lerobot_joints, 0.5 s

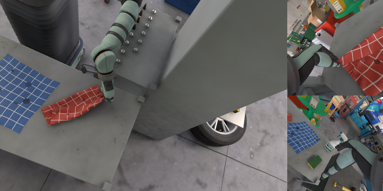R joints 141 45 -91 110 -110 93 -114, 404 23 1200, 0 0 -100, 100 0 0, 81, tips 13 -10 103, 18 89 104, 3 90 105. L joints 20 90 -19 88 78 -72 80, 474 611 951, -1 2 -100, -70 -71 -1, 0, tips 11 -34 106, 16 -45 106, 3 -42 106. Torso joints 250. Camera 775 655 1765, -43 11 -90, -33 90 27
{"right_j1.pos": 141.4, "right_j2.pos": 44.6, "right_j3.pos": -90.8, "right_j4.pos": 109.7, "right_j5.pos": -110.0, "right_j6.pos": 93.1, "right_j7.pos": -113.7, "right_grip.pos": 100, "right_thumb_x.pos": 12.6, "right_thumb_y.pos": -10.3, "right_thumb_z.pos": 103.3, "right_index_x.pos": 17.8, "right_index_y.pos": 89.0, "right_index_z.pos": 104.3, "right_middle_x.pos": 3.4, "right_middle_y.pos": 89.6, "right_middle_z.pos": 105.3, "left_j1.pos": 19.6, "left_j2.pos": 90.5, "left_j3.pos": -19.4, "left_j4.pos": 88.4, "left_j5.pos": 78.2, "left_j6.pos": -71.8, "left_j7.pos": 79.8, "left_grip.pos": 0, "left_thumb_x.pos": 11.2, "left_thumb_y.pos": -33.7, "left_thumb_z.pos": 105.9, "left_index_x.pos": 15.9, "left_index_y.pos": -45.3, "left_index_z.pos": 106.2, "left_middle_x.pos": 2.8, "left_middle_y.pos": -42.5, "left_middle_z.pos": 105.9, "t1.pos": 249.7}

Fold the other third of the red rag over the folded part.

{"right_j1.pos": 141.4, "right_j2.pos": 44.6, "right_j3.pos": -90.8, "right_j4.pos": 109.6, "right_j5.pos": -110.0, "right_j6.pos": 93.1, "right_j7.pos": -113.7, "right_grip.pos": 100, "right_thumb_x.pos": 12.6, "right_thumb_y.pos": -10.3, "right_thumb_z.pos": 103.3, "right_index_x.pos": 17.8, "right_index_y.pos": 89.0, "right_index_z.pos": 104.3, "right_middle_x.pos": 3.4, "right_middle_y.pos": 89.6, "right_middle_z.pos": 105.3, "left_j1.pos": 18.7, "left_j2.pos": 92.2, "left_j3.pos": -19.9, "left_j4.pos": 94.6, "left_j5.pos": 77.6, "left_j6.pos": -76.2, "left_j7.pos": 90.3, "left_grip.pos": 1, "left_thumb_x.pos": 14.3, "left_thumb_y.pos": -52.1, "left_thumb_z.pos": 99.5, "left_index_x.pos": 16.4, "left_index_y.pos": -33.1, "left_index_z.pos": 101.6, "left_middle_x.pos": 3.6, "left_middle_y.pos": -37.4, "left_middle_z.pos": 103.3, "t1.pos": 249.7}
